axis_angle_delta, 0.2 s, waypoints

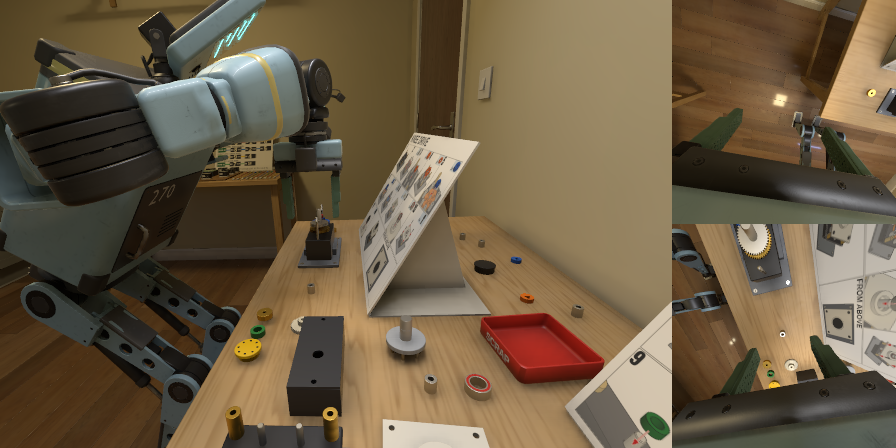R 494 -217 150, 0 0 -100, 100 0 0, 70. L 447 363 247, 0 0 -100, 0 -100 0, 110. Base. Camera 570 -757 297, -6 95 -30, 100 5 -5

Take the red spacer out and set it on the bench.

right position: -0.2 4.1 0.4; rotation: 0.95 0.21 0.22 0.1
left position: 0.0 0.0 0.1; rotation: -0.77 -0.61 0.18 0.1
base: 0.0 0.0 0.0
